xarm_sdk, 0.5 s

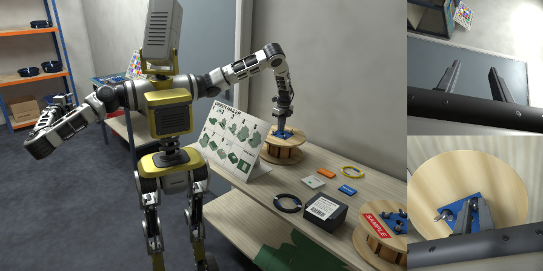R 60 -634 942, 0 0 -100, 25 -97 0, 13. L 419 394 1129, 91 -41 0, 0 0 100, 50. Base. Camera -1119 223 1620, 84 -29 -46, -34 -94 -2
right.set_servo_cartesian([60.4, -633.7, 942.4, -179.9, -0.2, 14.3])
right.set_gripper_position(102)
left.set_servo_cartesian([418.7, 393.7, 1128.7, 90.1, 0.0, 66.1])
left.set_gripper_position(385)
base.move(0.0, 0.0, 0.0)

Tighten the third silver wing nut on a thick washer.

right.set_servo_cartesian([60.3, -633.7, 943.9, -179.9, -0.2, -2.4])
right.set_gripper_position(1)
left.set_servo_cartesian([418.5, 393.6, 1128.4, 90.1, 0.0, 66.1])
